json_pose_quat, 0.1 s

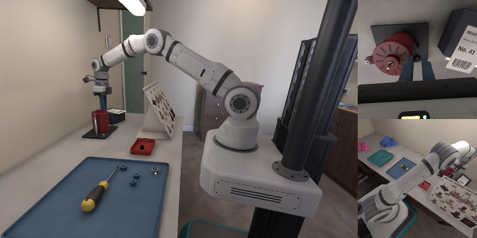R 750 -175 912, 0 0 -100, 22 -98 0, 15. Base. Camera 156 613 1164, 19 -93 -31, -97 -22 6
{"arm": {"position": [0.750, -0.175, 0.912], "rotation": [0.002, -0.994, -0.110, -0.001], "gripper": 0.015}, "base": [0.000, 0.000, 0.000]}

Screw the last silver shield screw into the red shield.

{"arm": {"position": [0.749, -0.175, 0.912], "gripper": 0.010}}
